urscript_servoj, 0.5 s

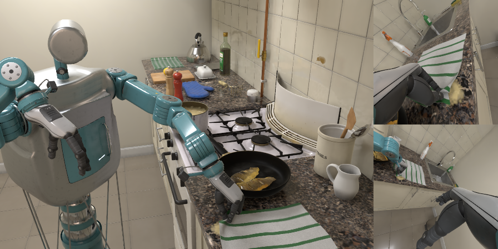R joints 102 63 -49 123 -96 107 -126, 427 -284 1197, 0 0 -100, 100 0 0, 96, tips 15 -12 123, 21 106 124, 4 106 125. L joints 88 -5 -79 36 49 -61 46, 700 12 936, 1 0 -100, -100 2 -1, 0, tips 15 -36 124, 17 -49 125, 7 -45 63. Torso joints 293. Camera 1048 -701 1592, -51 75 -41, 84 55 -3
servoj([1.7812, 1.0937, -0.8608, 2.1440, -1.6827, 1.8646, -2.1986]) # right
rq_move(0) # right
set_thumb([0.015, -0.012, 0.123]) # right
set_index([0.021, 0.106, 0.124]) # right
set_middle([0.004, 0.106, 0.125]) # right
servoj([1.5317, -0.0816, -1.3805, 0.6344, 0.8509, -1.0582, 0.8024]) # left
rq_move(255) # left
set_thumb([0.015, -0.036, 0.124]) # left
set_index([0.017, -0.049, 0.125]) # left
set_middle([0.007, -0.045, 0.063]) # left
set_torso([0.293])

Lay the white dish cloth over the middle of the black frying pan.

servoj([1.7831, 1.0931, -0.8600, 2.1446, -1.6815, 1.8664, -2.1975]) # right
servoj([1.6419, 0.0356, -1.4087, 0.8255, 0.9513, -1.1869, 0.8376]) # left
set_thumb([0.020, -0.072, 0.106]) # left
set_index([0.024, -0.017, 0.105]) # left
